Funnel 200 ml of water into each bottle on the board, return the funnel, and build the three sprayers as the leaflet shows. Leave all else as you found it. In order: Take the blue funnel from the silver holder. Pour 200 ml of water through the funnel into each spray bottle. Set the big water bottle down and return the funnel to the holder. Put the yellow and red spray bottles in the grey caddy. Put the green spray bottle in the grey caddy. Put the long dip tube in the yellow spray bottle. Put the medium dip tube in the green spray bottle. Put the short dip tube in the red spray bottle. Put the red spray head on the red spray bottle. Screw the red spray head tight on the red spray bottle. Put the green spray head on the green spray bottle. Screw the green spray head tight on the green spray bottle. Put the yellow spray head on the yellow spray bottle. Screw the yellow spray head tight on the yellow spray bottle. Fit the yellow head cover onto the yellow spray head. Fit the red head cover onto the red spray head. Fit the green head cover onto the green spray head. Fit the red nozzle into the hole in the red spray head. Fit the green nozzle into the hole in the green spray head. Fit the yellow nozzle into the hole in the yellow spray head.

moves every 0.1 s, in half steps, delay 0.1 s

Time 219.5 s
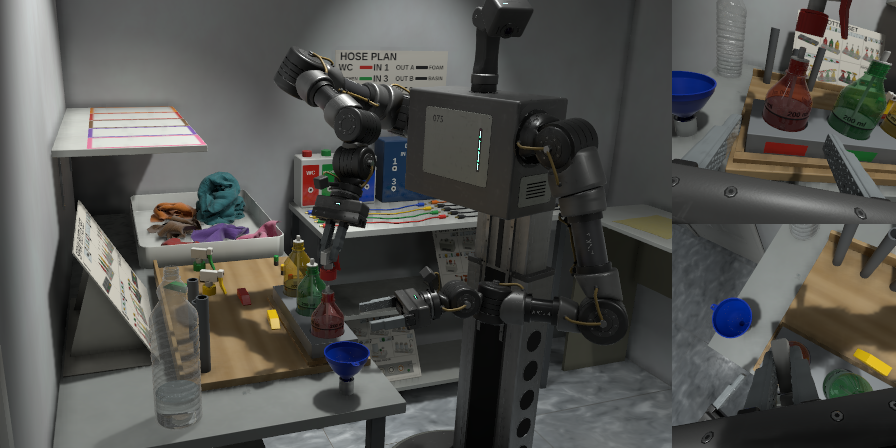C517 R500622574476587456413500548014e481530643 L521655577403514480480501598088e648650571

R502506499
R500504500
hold
hold
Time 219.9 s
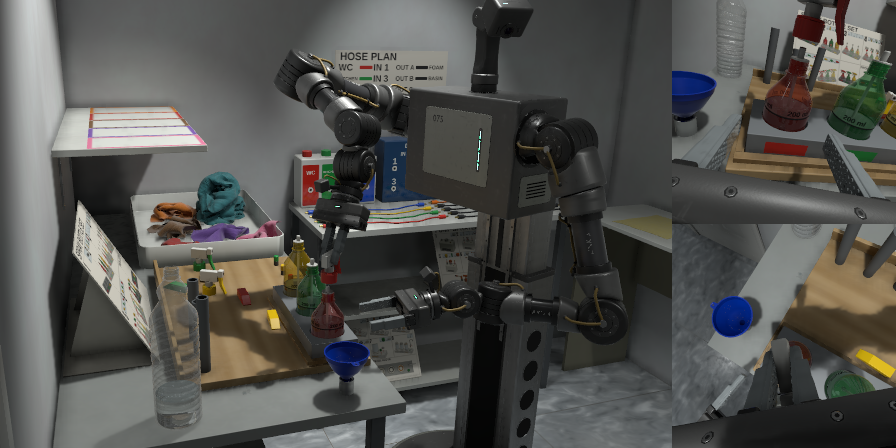C517 R500623573476587456412500548014e481532643 L521655577403514480480501598088e648650571

hold
R500500500
R500504500
R500508500
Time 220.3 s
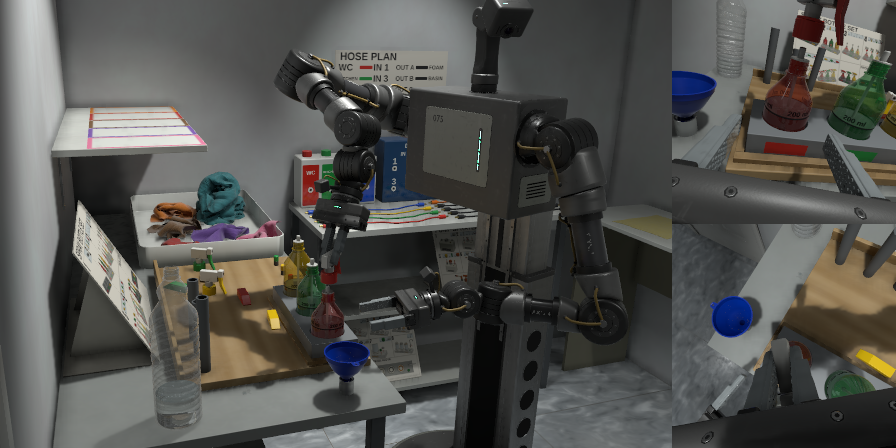C517 R500623573476587456412500548014e481532642 L521655577403514480480501598088e648650571

R500508500
R500508500
R501508502
R501510502
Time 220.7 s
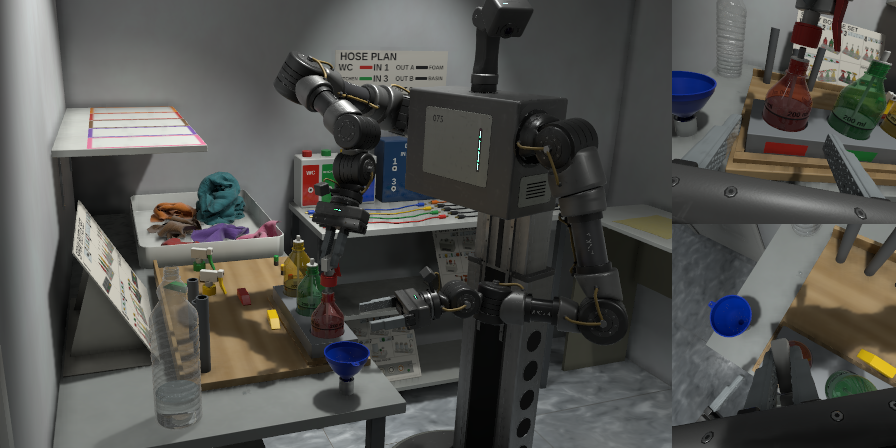C517 R500625573476587456412500548014e481533642 L521655577403514480480501598088e648650571

R500510500
R500510500
R500510500
R500508500
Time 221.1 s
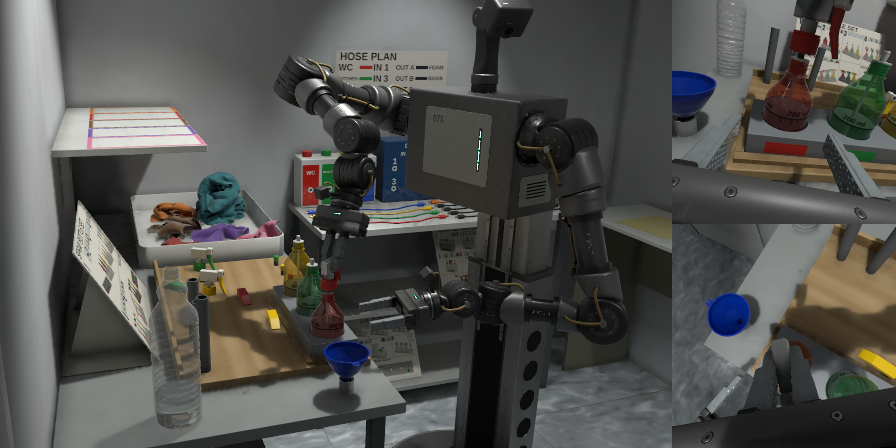C517 R500627573476587456412500548014e480534642 L521655577403514480480501598088e648650571

R500508500
R500508500
R500508500
R498506501
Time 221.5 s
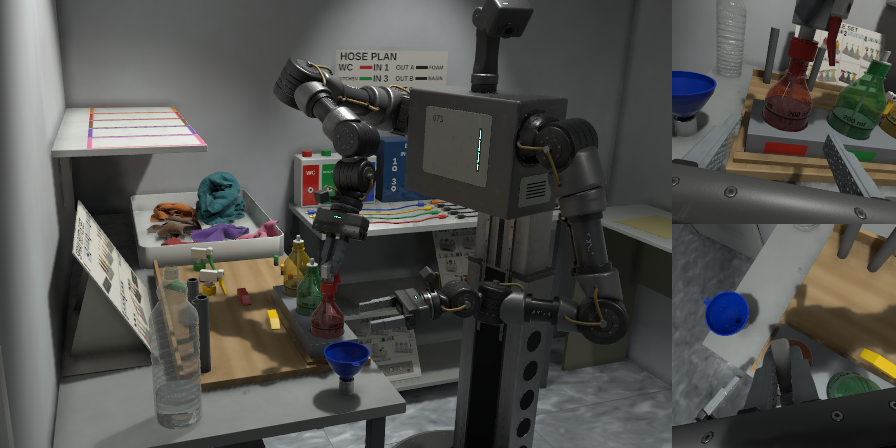C517 R500629573476587456412500548014e480536641 L521655577403514480480501598088e648650571

R498508501
R500510500
R500510500
R500508500
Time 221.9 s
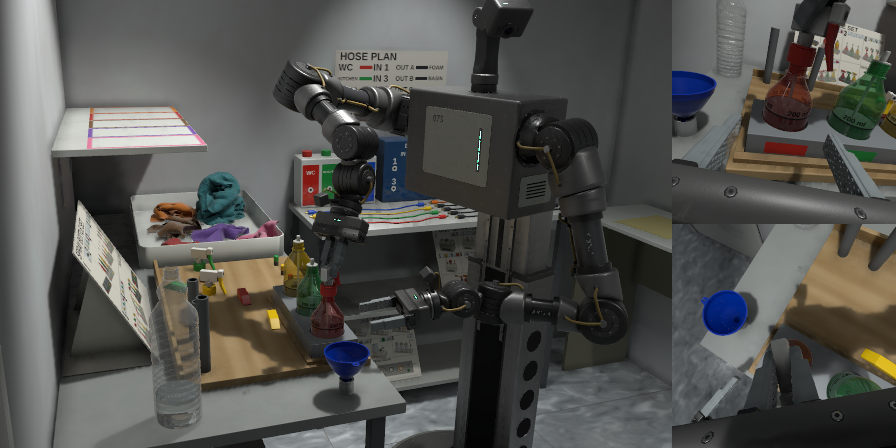C517 R500630573476587456412500548014e480537641 L521655577403514480480501598088e648650571

R500508500
R500508500
R498508501
R498508501
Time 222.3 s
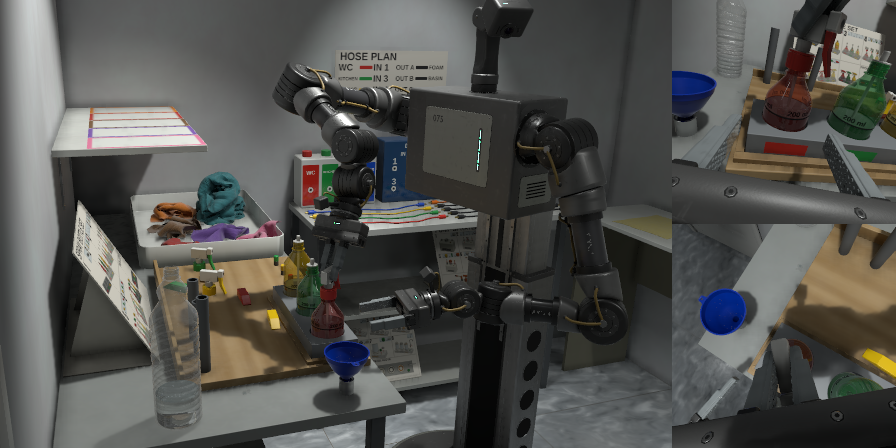C517 R500632573476587456412500548014e480539641 L521655577403514480480501598088e648650571

R500508500
R500512500
R500500500
hold
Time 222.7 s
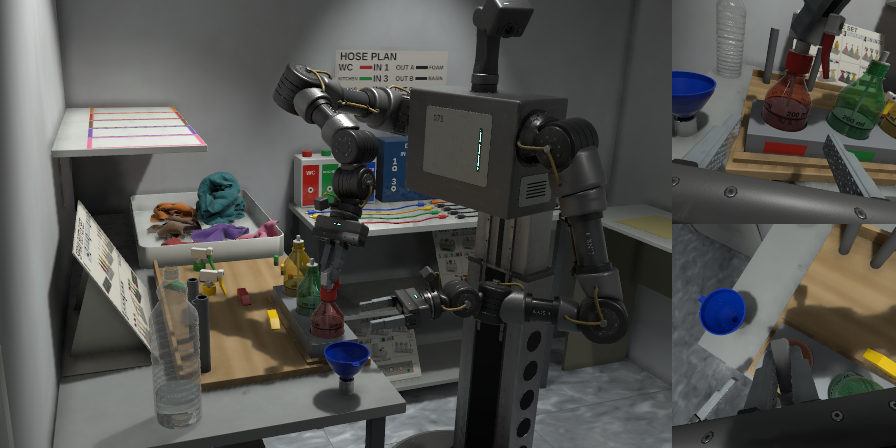C517 R500632573476587456412500548014e480539640 L521655578403513480480501598088e648649571

hold
hold
hold
hold
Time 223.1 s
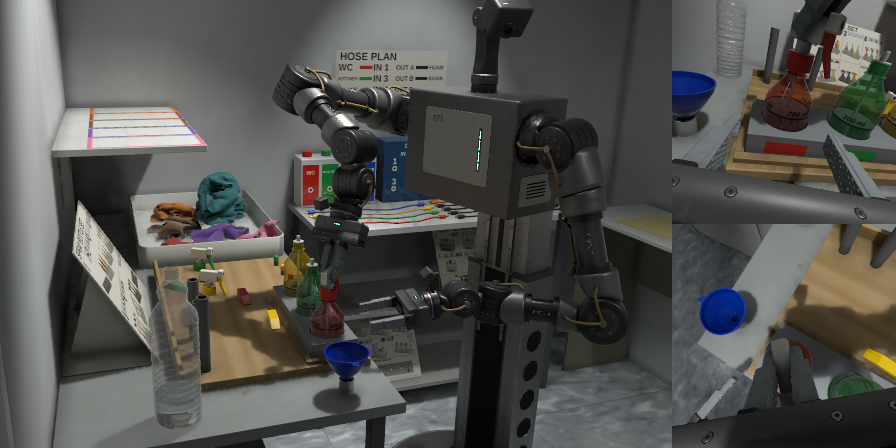C517 R500632573476587456412500548014e480539641 L521655577403514480480501598088e648650571

R500502500
R500504500
R500506500
R500508500
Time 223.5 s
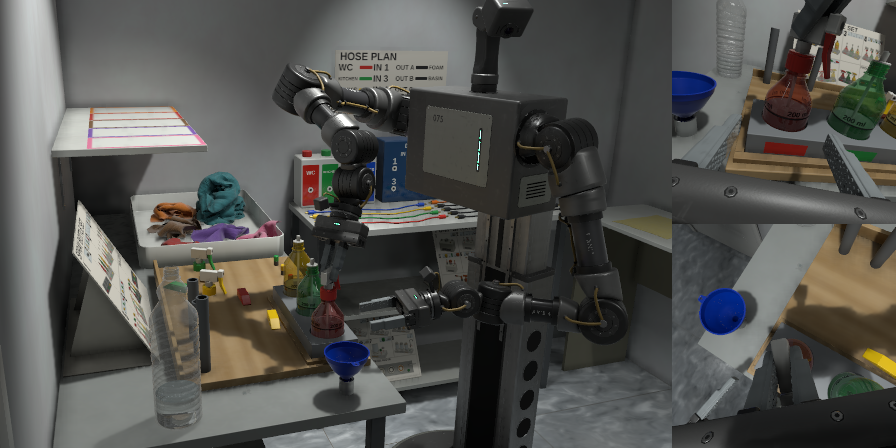C517 R500632573476587456412500548014e480539641 L521655577403514480480501598088e648650571

hold
R502512499
R502514499
R500516500
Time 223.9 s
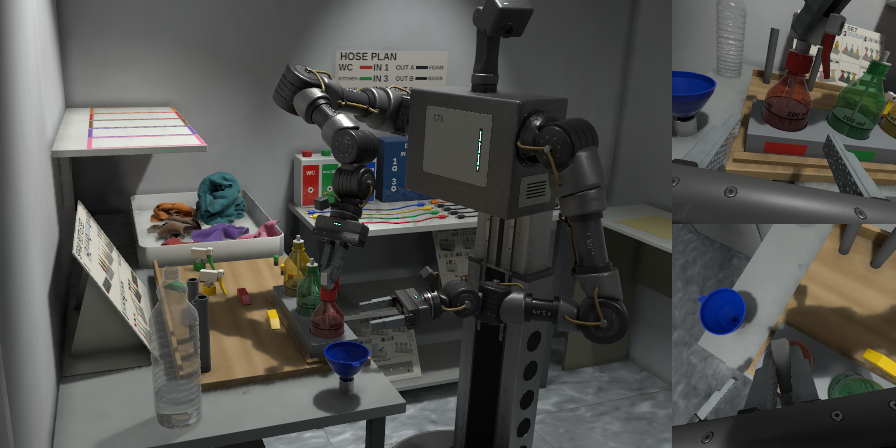C517 R500632573476586456412500548014e480539641 L521655577403513480480501598088e648650571

hold
hold
hold
hold
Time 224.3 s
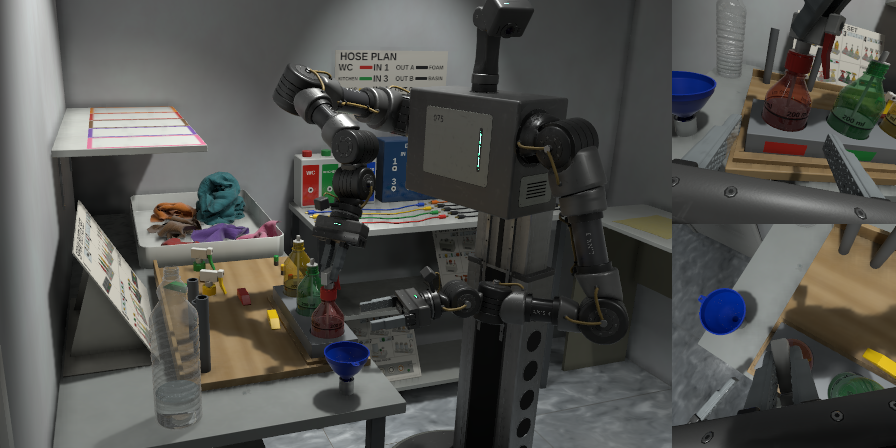C517 R500632573476586456412500548014e480540641 L521655578403513480480501598088e648650571

hold
R500516500500510500500
R500516500500520500500
R499516498500524500500
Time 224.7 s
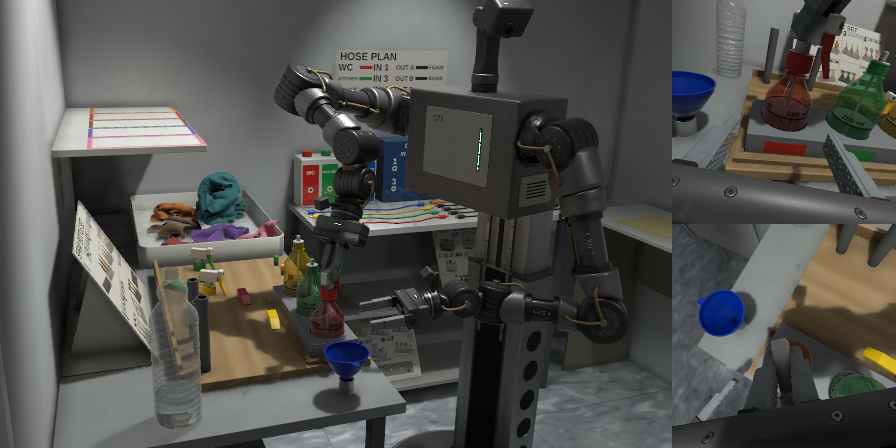C517 R500632573474586457414500552014e480540640 L521655578403513480480501598088e648650571

R499516498500524500500
R500516500500524500500
R500516500500526500500
R500516500500526500500
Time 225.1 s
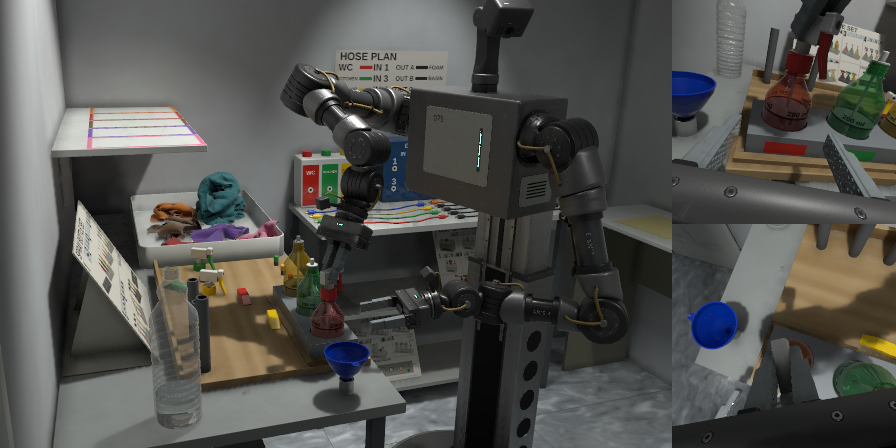C517 R500632574467586462424500565014e485539635 L521655578403513480480501598088e648650571

R500516500502524499500
R500516500502524499500
R498516501499526498500
R500516500499526498500
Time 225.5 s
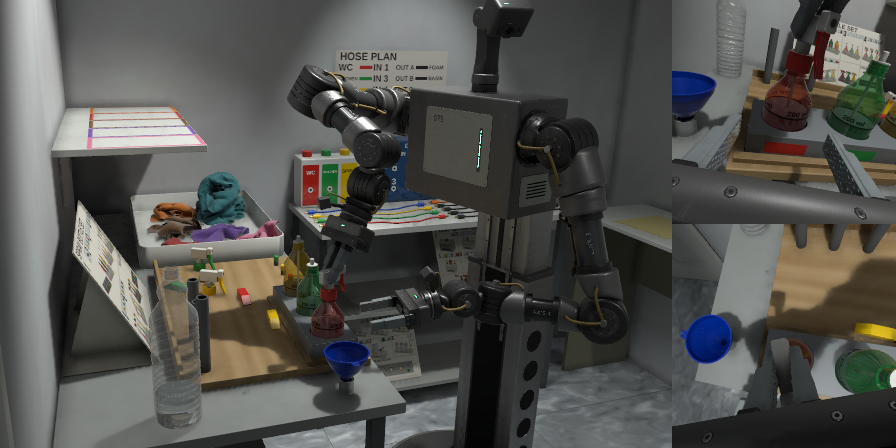C517 R500632574460586469439500579014e490540630 L521655578403513480480501598088e648650571

R500516500502524499500e526508476
R500516500502524499500e534498475
R500516500500526500500e536492477
R500516500500526500500e534500477
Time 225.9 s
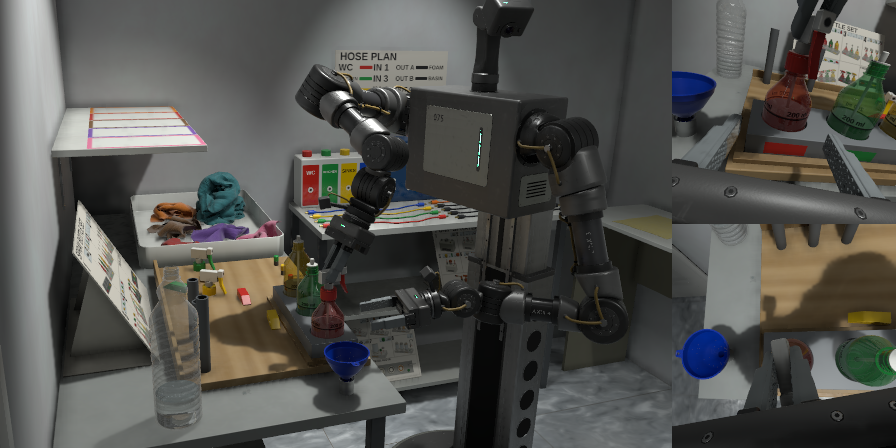C517 R499632574455586476453500588014e496539626 L521655578403513480480501598088e648650571

R500516500500526500500
R500516500501524497500
R500516500502522499500
R500516500500516500500
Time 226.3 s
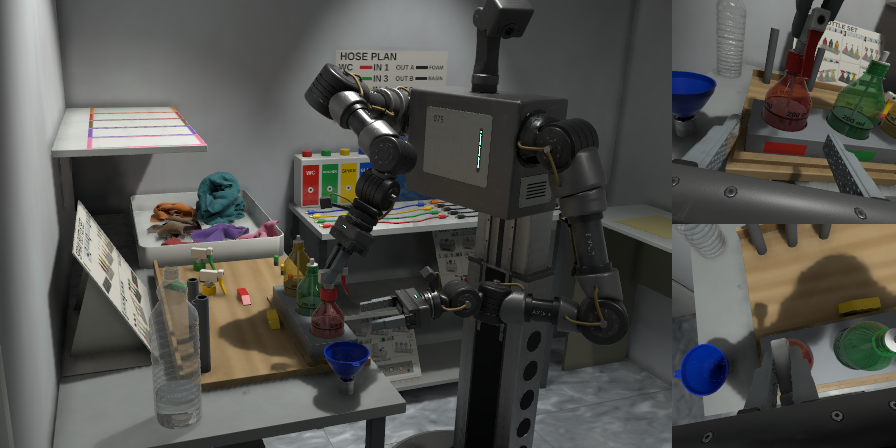C517 R499632574452586484469500595014e501539623 L521655577403513480480501598088e648650571

hold
hold
hold
hold
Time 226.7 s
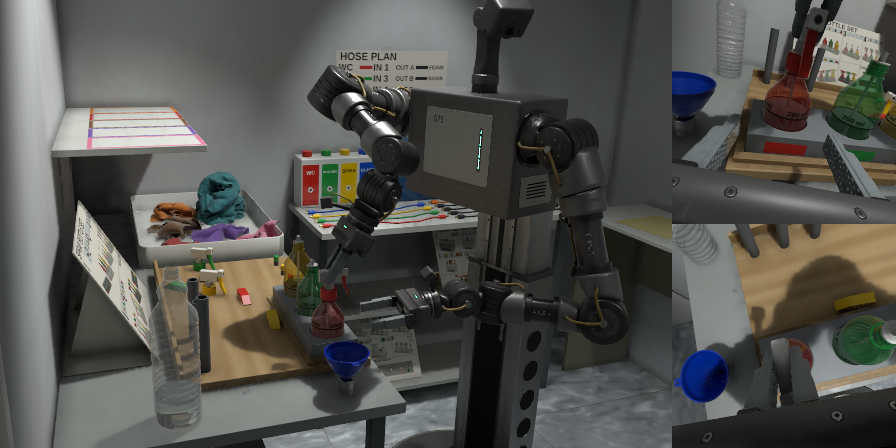C517 R499632574451586486472500596014e501540622 L521655578403513480480501598088e648650571

R501508497e505498496
R501502497e508488497
Re506490500
R500500500
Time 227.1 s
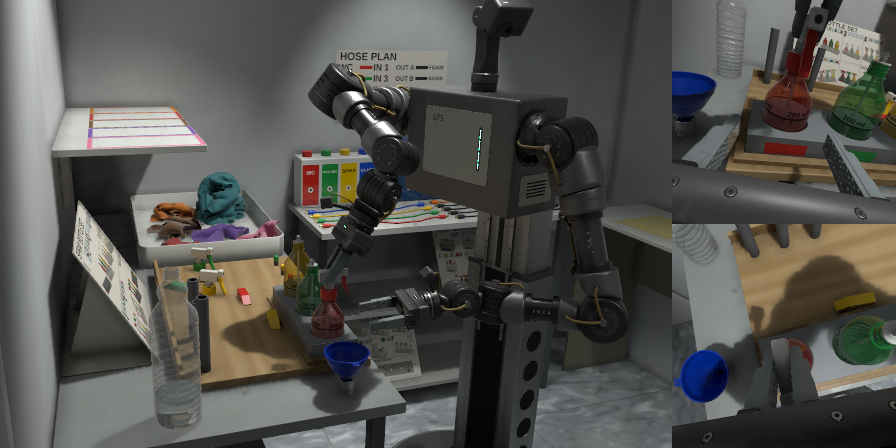C517 R499632574452586486472499596014e502538622 L521655577403514480480501598088e648649571

hold
hold
R500500500500500500520
hold
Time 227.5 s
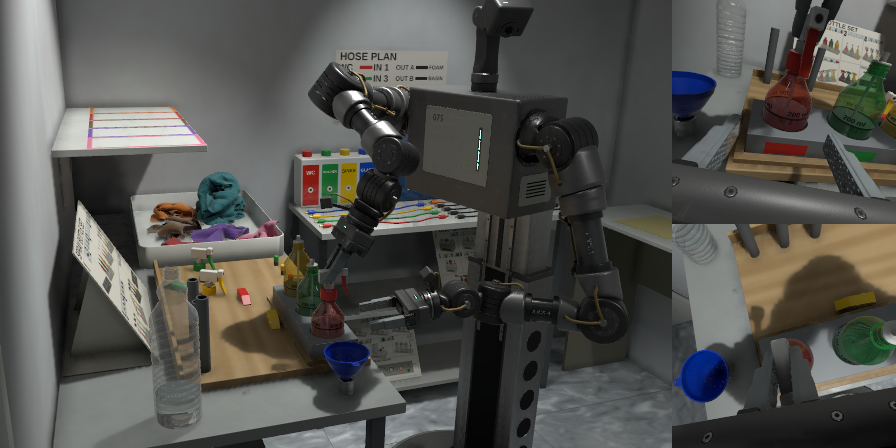C517 R499632574452586486472500596014e502538622 L521655577403514480480501598088e648649571

hold
hold
hold
hold
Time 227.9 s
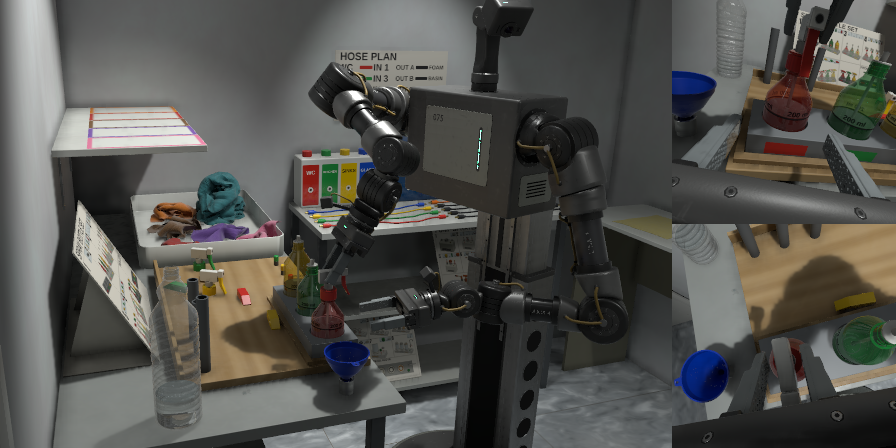C517 R499632574452586486472500596034e503538622 L521655577403514480480501598088e648649571

R500502500501500496500
R502502499502500493500
R500502500502500489500
R500502500505500485500
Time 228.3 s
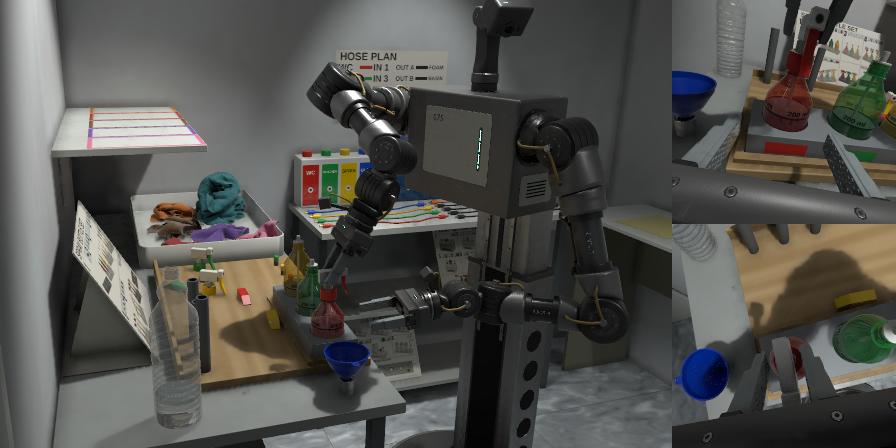C517 R500633574454588487472500596034e501538623 L521655577403514480480501598088e648649571

R500502500506500481500
R502502499507500476500
R502502499506500475500
R500502500506500475500
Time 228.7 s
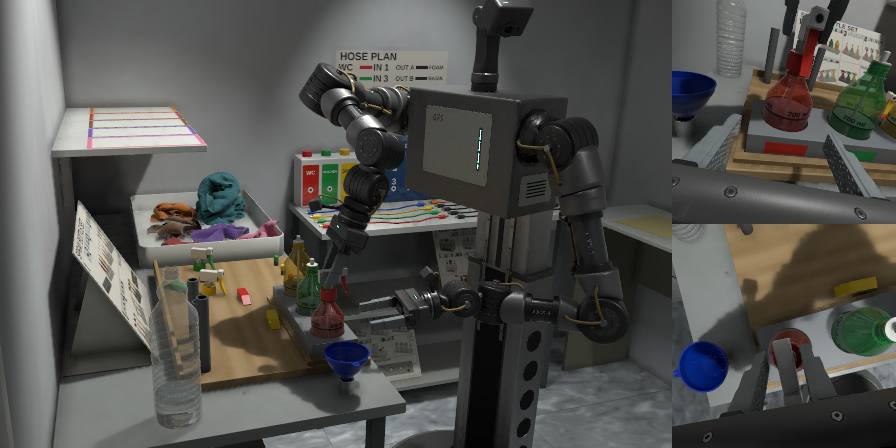C517 R500633574467594491472500596034e497538625 L521655577403514480480501598088e648649571

R500500500507500476500
R501500502507500476500
R503500501507500476500
R503500501506500475500
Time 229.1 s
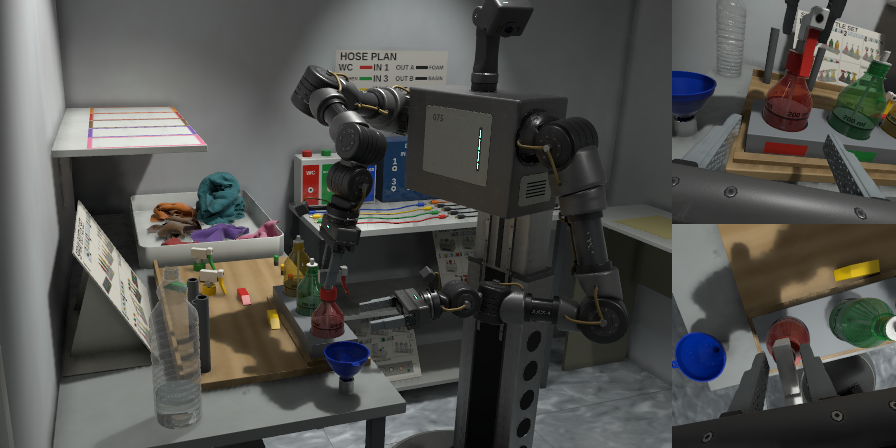C517 R500633574483598495472500596034e492540629 L521655577403514480480501598088e648649571

R503500501507500476500
R501500502506500481500
R503500501504500486500
R503500501501500491500
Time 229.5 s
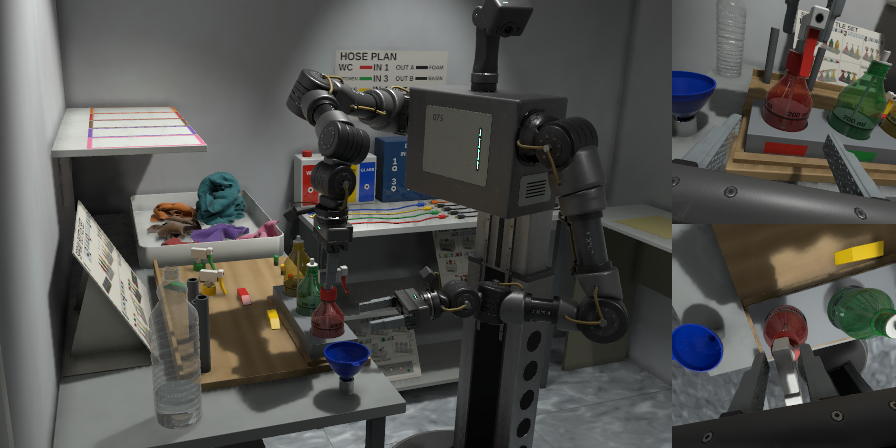C517 R500633574498600500472500596034e489542630 L521655577403514480480501598088e648649571

hold
hold
hold
R500500500500500500466
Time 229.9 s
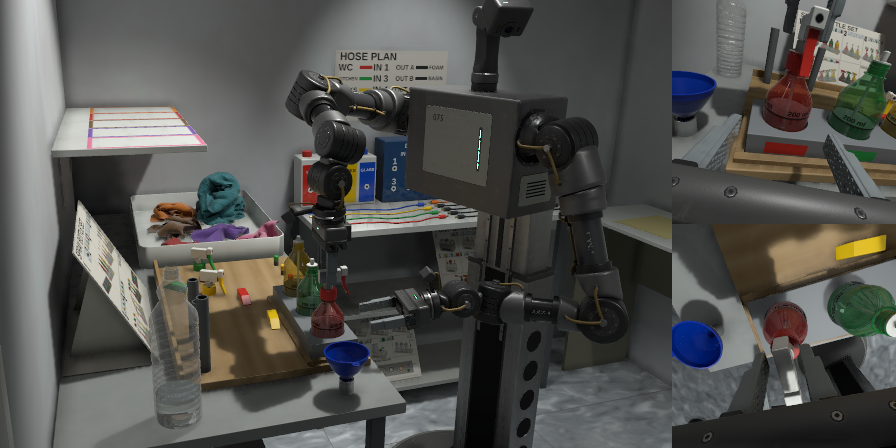C517 R500633574501600500472501596034e488543631 L521655577403514480480501598088e648649571

hold
hold
hold
hold
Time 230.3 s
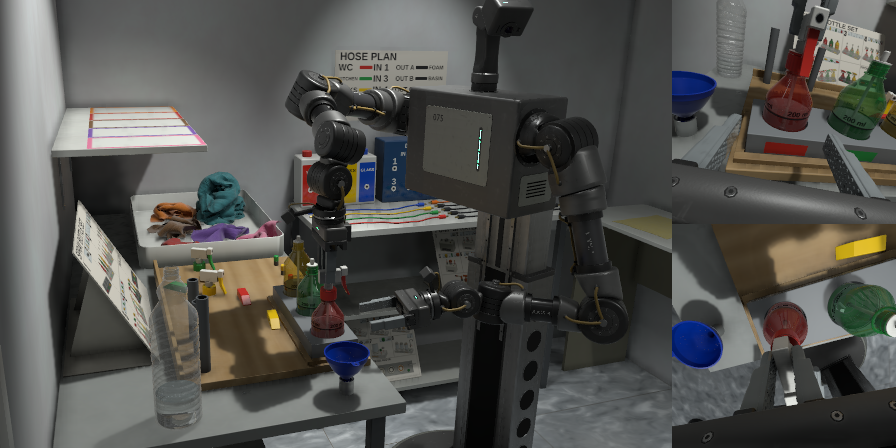C517 R500633574501600500472501596014e488543631 L521655577403514480480501598088e648649571

R500500500
hold
hold
R500504500500514500500
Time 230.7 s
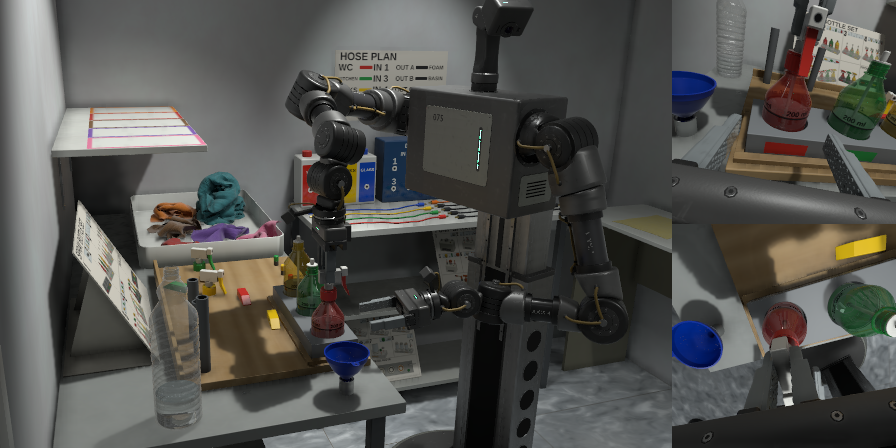C517 R500633574501600500472501596014e488543631 L521655577403514480480501598088e648649571

R500508500502540499500
R500512500502560499500
R500514500502566499500
R500514500502568499500
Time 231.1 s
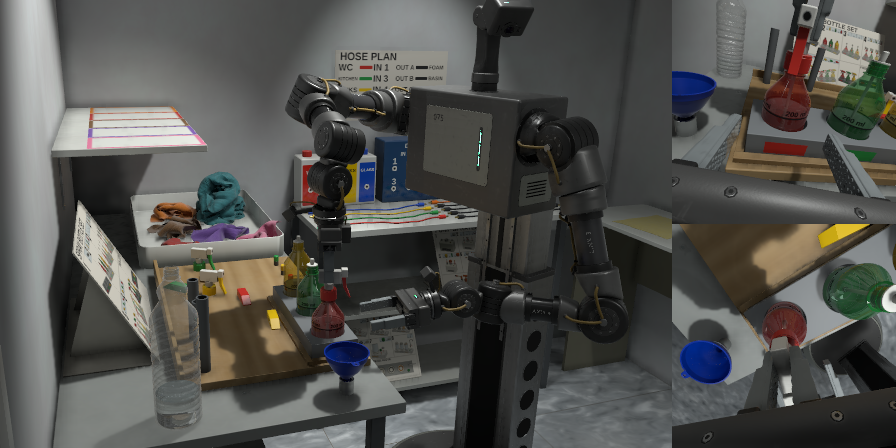C517 R500633574501600500500500600014e488545631 L521655578403513480480501598088e648649571

R500512500502570499500
R500512500502570499500
R500512500502568499500
R500514500502568499500
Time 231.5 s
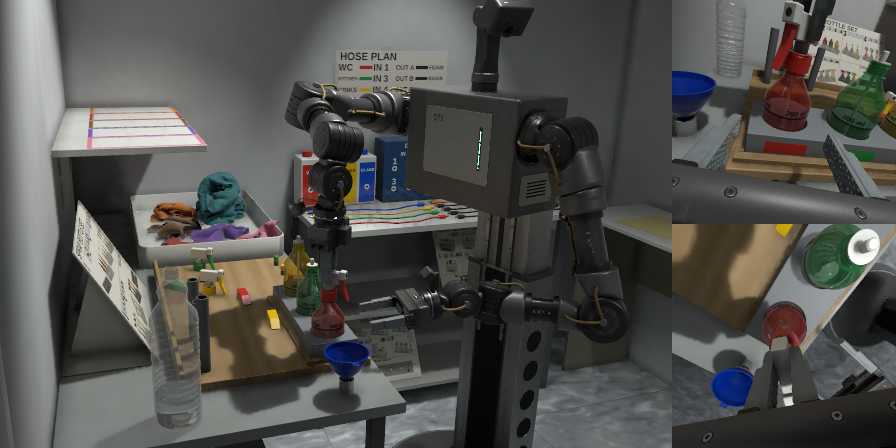C517 R501633574500600500551500586014e487549631 L521655577403513480480501598088e648649571

R500512500502568499500
R500512500502568499500
R500512500502568499500
R500512500502570499500
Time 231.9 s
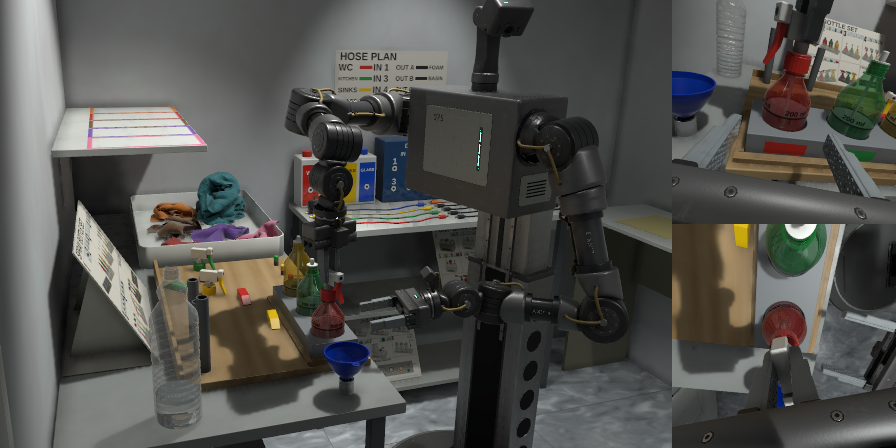C517 R501633574500600500581500558014e486552631 L521655577403513480480501598088e648649571

R500512500502568499500
R500514500501568497500
R497512499501568497500
R499512498501570497500
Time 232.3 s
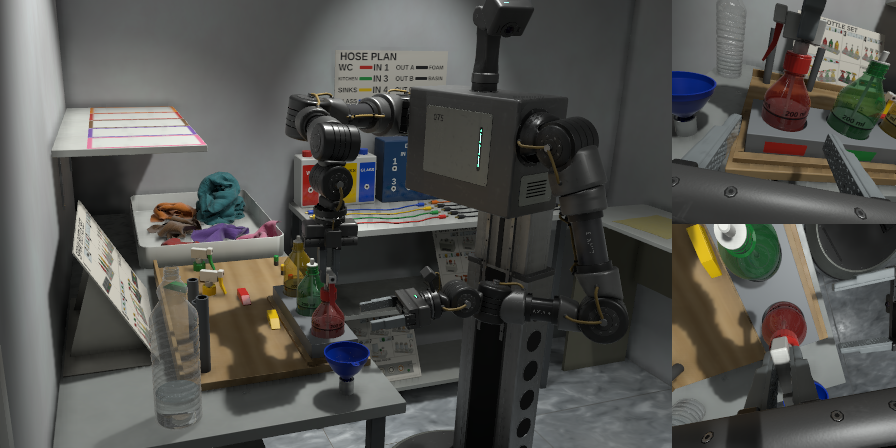C517 R501633574500600500599500514014e486555631 L521655578403513480480501598088e648649571

R500512500502570499500
R500514500502568499500
R500514500501568497500
R498512501501568497500
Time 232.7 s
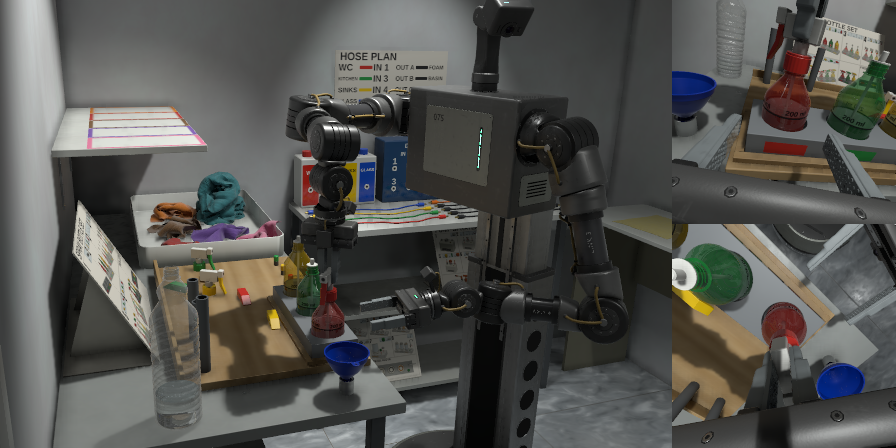C517 R501633574500600500594500467014e486555631 L521655578403513480480501598088e648649571

R498512501501568497500
R499512498501554497500
R500514500500528500500
R500514500500510500500
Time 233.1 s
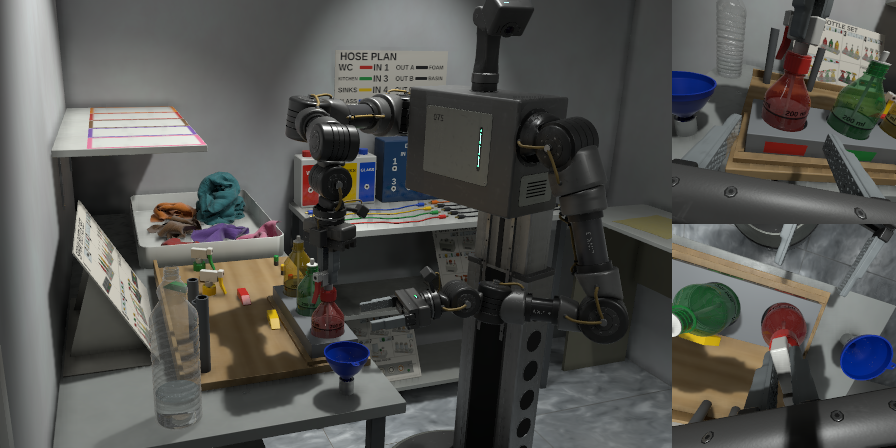C517 R501633574500600500573500432014e486555631 L521655577403513480480501598088e648649571

hold
R497512499
R497502499500500500500
hold
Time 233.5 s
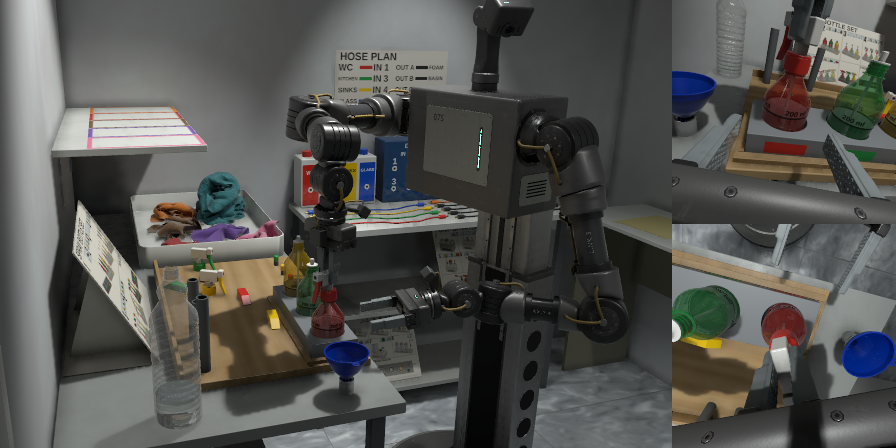C517 R501633574500600500572500431014e486555631 L521655577403513480480501598088e648649571

hold
hold
hold
R500500500
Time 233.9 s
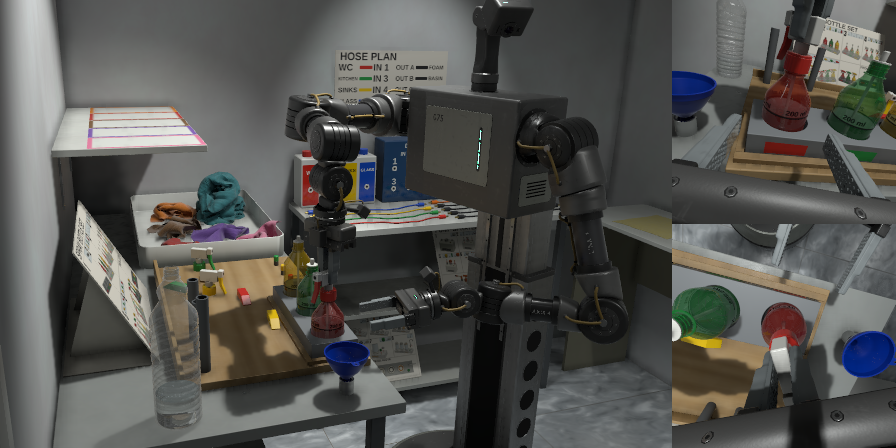C517 R501633574500600500572500431014e486555631 L521655577403513480480501598088e648649571

hold
hold
hold
R500500500500500500540
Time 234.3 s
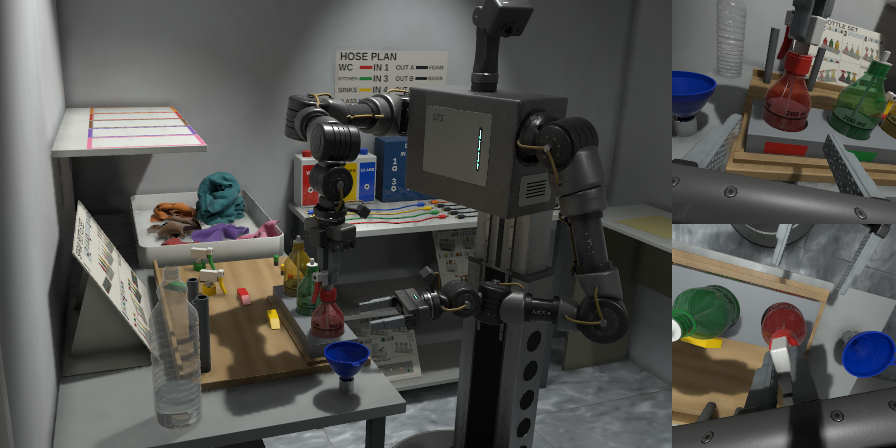C517 R501633574500600500572500431014e486555631 L521655577403514480480501598088e648649571

R500500500500500500540
R500500500500500500540
R500500500500500500540
R500500500500500500540
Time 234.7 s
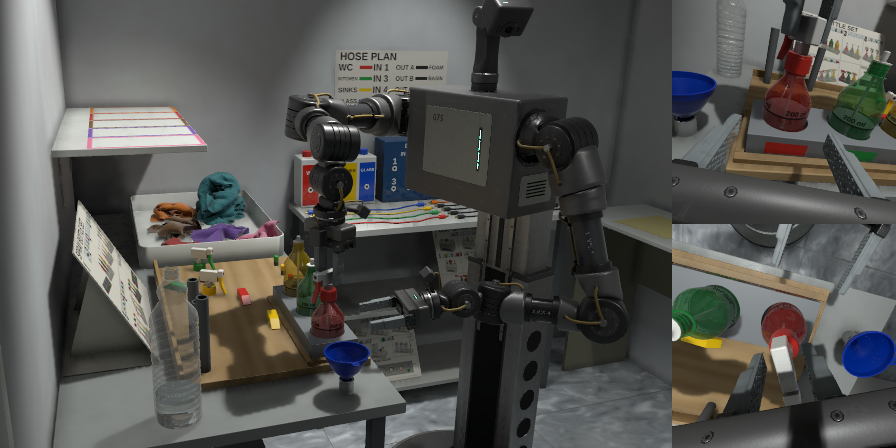C517 R500633574500600500572500431047e486555631 L521655577403514480480501598088e648649571

R500500500500500500540
R500500500500500500540
R500500500500500500529
hold
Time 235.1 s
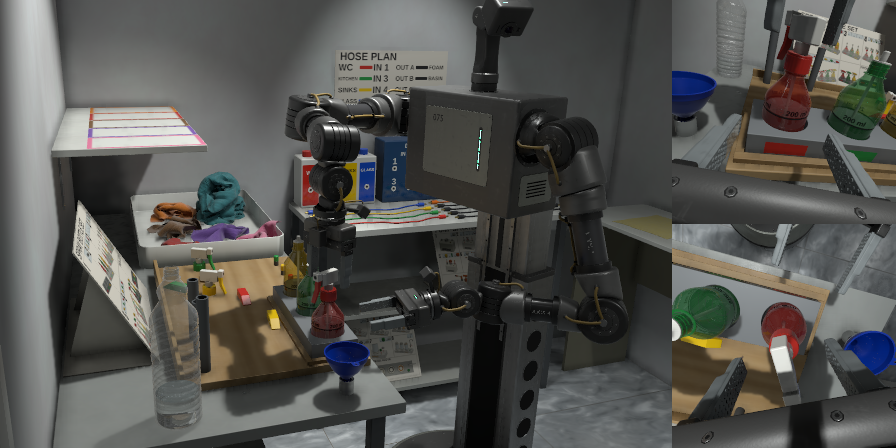C517 R500633574500600500572500431091e486555631 L521655577403514480480501598088e648649571

hold
R500500500500492500500
R500506500499456498500e503468501
R500512500499416498500e510440499
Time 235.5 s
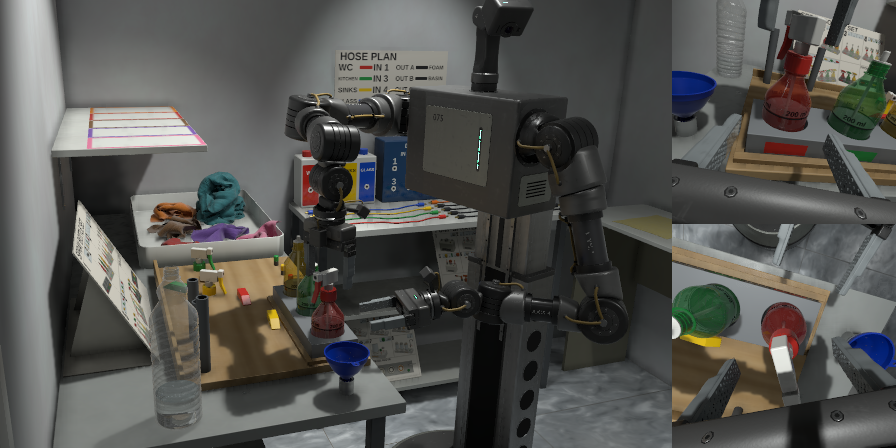C517 R501634574500600500576500434098e486555631 L521655577403514480480501598088e648649571

R499508503500394500500e514438497
R499502503500390500500e512458498
R499500503500388500500
R498500501500390500500
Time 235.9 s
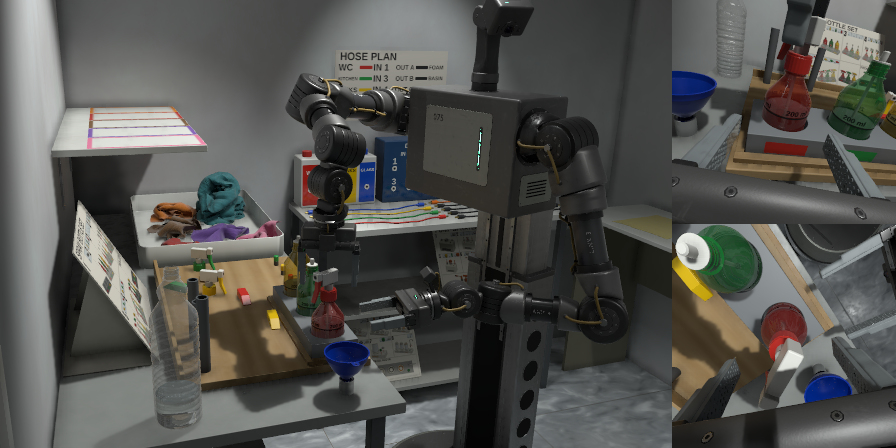C517 R500635574501600500599499511098e489543630 L521655577403513480480501598088e648649571

R500500500500388500500
R501500502499388498500
R501498502497388499500
R500498500498388501500
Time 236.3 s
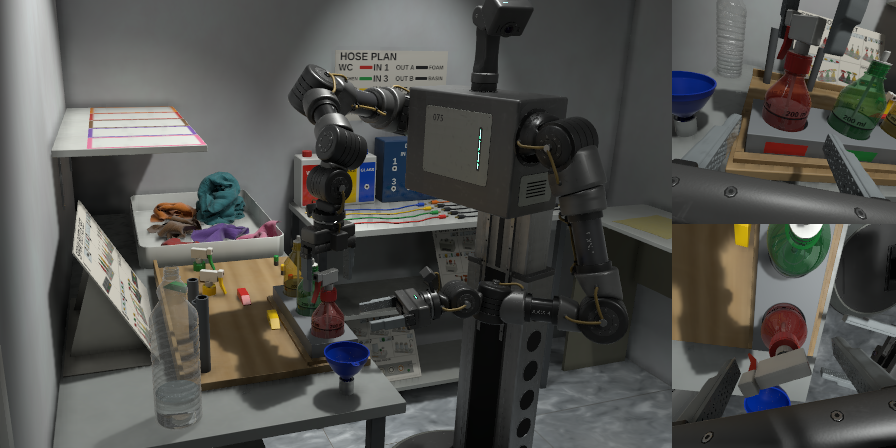C517 R500635574501600501570499572098e490540630 L521655577403514480480501598088e648649571

R500498500498388501500
R500500500500388500500e508490497
R500500500500390500500e500500500
R500502500500390500500
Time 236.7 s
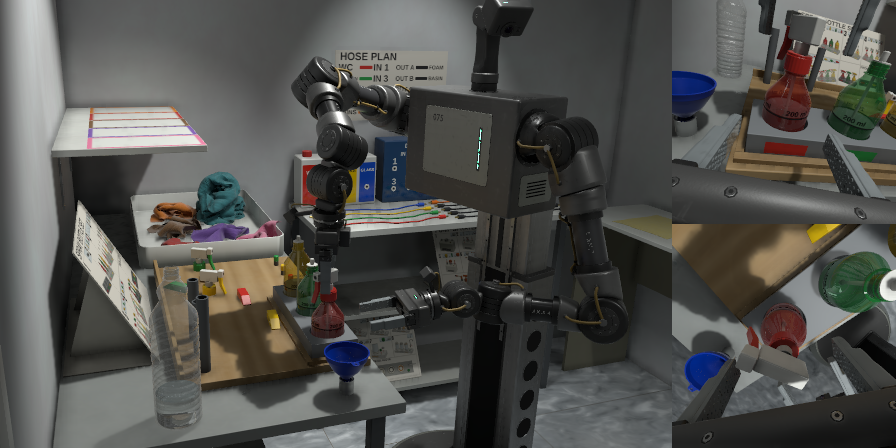C517 R500635574501600500498500600098e492536630 L521655577403513480480501598088e648649571

R498500501498390501500e498500501
R499498503498394501500e499498503
R501500502500432500500
R500500500
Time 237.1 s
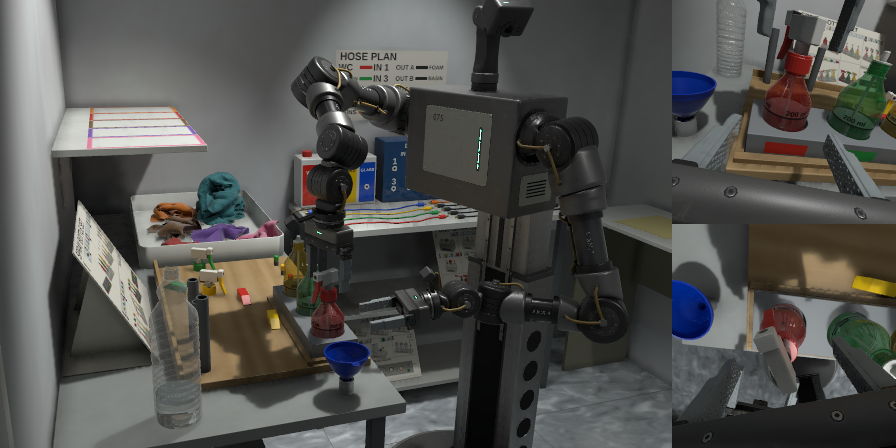C517 R500635574500600500431500572098e492535630 L521655577403514480480501598088e648649571

hold
R500498500499500498460
R500500500499500498460
R501500502500500500460
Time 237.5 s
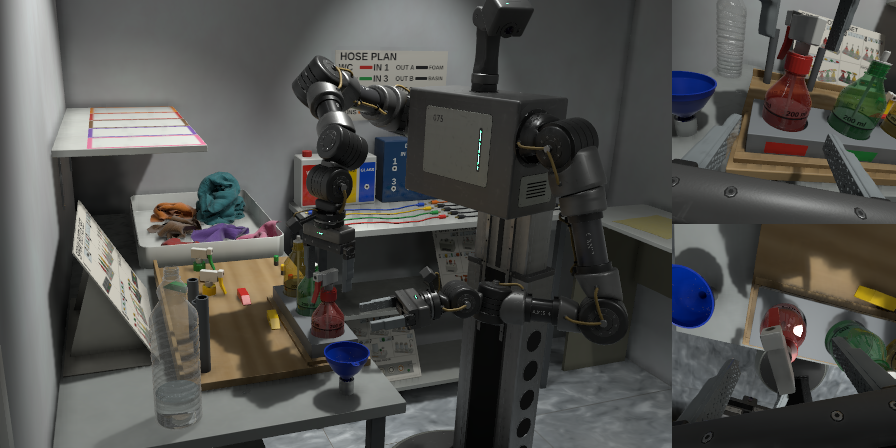C517 R500635574501600500427501569096e493535630 L521655577403514480480501598088e648649571

R500500500500502500460
R500500500500500500460
R500500500500500500460
R500500500500500500460
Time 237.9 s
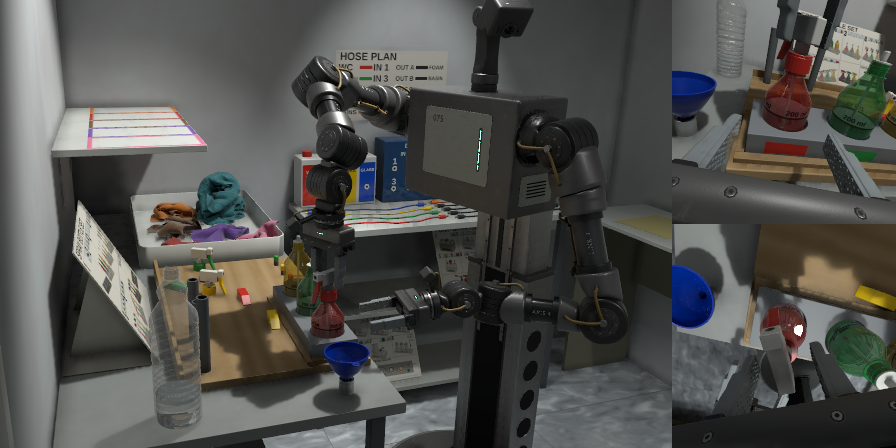C517 R500635574501600500427501569047e493535630 L521655577403514480480501598088e648649571

R500500500500500500460
hold
hold
hold
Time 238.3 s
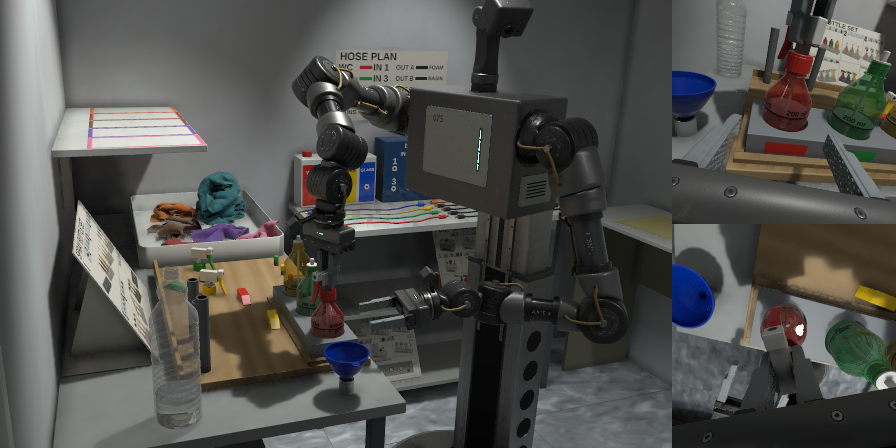C517 R500635574501600500427500569018e493535630 L521655577403514480480501598088e648649571

hold
R501502502500514500500
R500506500500538500500
R501510502500558500500
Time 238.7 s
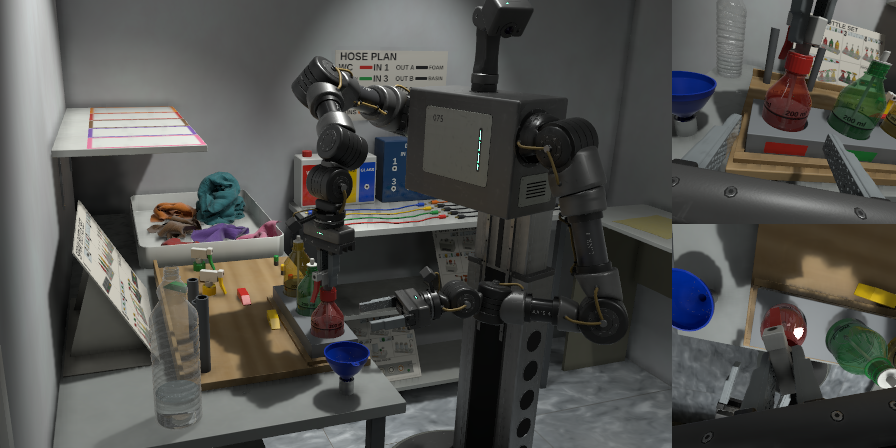C517 R500635574500600500435500576018e492536630 L521655577403514480480501598088e648649571

R500512500500566500500
R501512502499568498500
R501512502499566498500
R501512502501566497500
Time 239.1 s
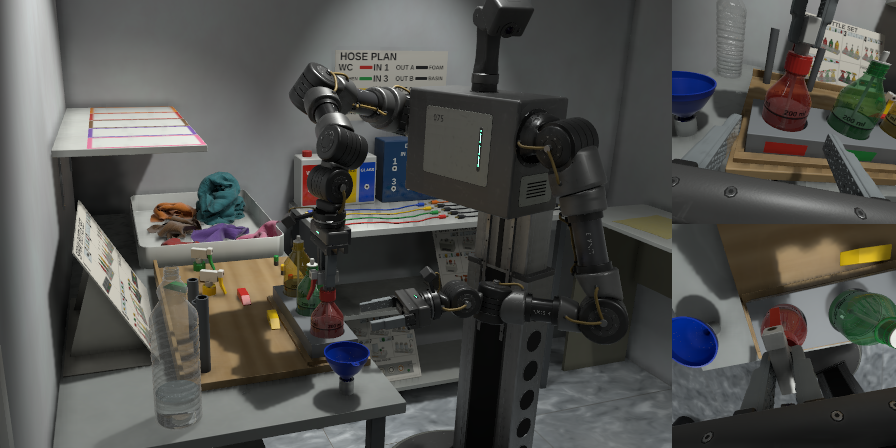C517 R500635574500600500471500596018e491539630 L521655577403513480480501598088e648649571

R501512502502566499500
R501514502502568499500
R501512502502566499500
R501512502502568499500
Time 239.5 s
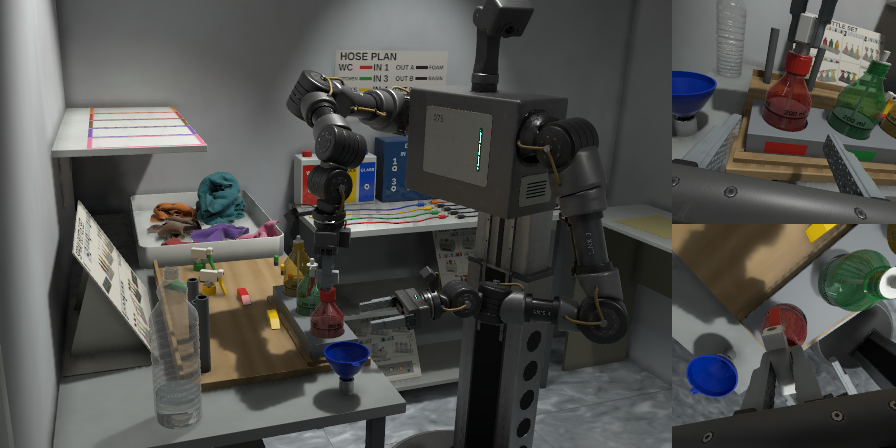C517 R500635574500600500516500599018e489543631 L521655577403513480480501598088e648649571

R501512502502566499500
R501512502500566500500
R501514502499566498500
R501514502501568497500
